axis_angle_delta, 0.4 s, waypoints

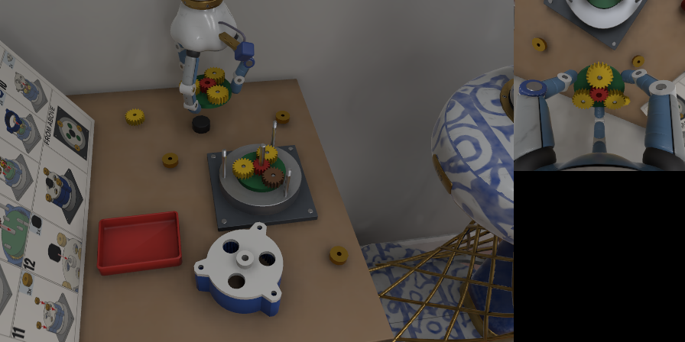R 533 -170 104, -1 0 -100, 100 3 -1, 70, tips 0 -44 146, 38 22 146, -36 21 146. Base. Camera 568 404 565, -14 -64 -75, -99 16 5

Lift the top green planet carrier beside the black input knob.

position: 1.3 -2.3 -6.6; rotation: -0.55 -0.84 -0.05 0.6; gripper: 5.5; thumb: 0.0 1.4 -0.3; index: -1.6 -1.2 -0.4; middle: 1.6 -1.0 -0.4
base: 0.0 0.0 0.0
